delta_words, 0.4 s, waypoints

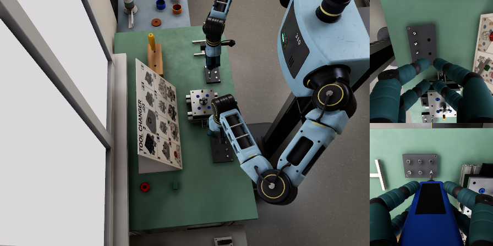R 96 1100 801, 1 100 1, 10 1 -100, 30, tips 20 -23 129, 19 23 130, -19 26 130, -19 -26 130. L 107 1073 441, 0 100 -1, -100 0 -1, 3, tips 19 10 131, 19 -10 131, -19 -9 131, -19 10 131. Base. Camera 2106, -2 91 41, 100 2 0

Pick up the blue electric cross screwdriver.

R up 4 near 1 close 15t499524490i500462478m500462481r500537481 L right 0 close 1t500500499i500501500m500500500r500500500 B500500500
